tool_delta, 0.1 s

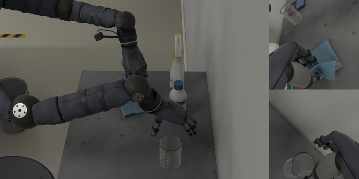R 83 965 944, 0 100 0, 99 0 16, 93, tips 15 -7 124, 21 101 126, 4 101 125, -13 102 122, -28 99 105. L -47 1030 1256, -4 99 10, -31 -11 94, 7, tips 16 -38 123, 21 -60 125, 4 -60 124, -12 -56 122, -28 -59 109. Camera 1108, -2 65 76, 100 3 0

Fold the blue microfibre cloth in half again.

R500500500500500500501t500500500i500500500m500500500r500500500l500501500 L501480505496499500493t500494498i500503499m500502499r500500500l500500500
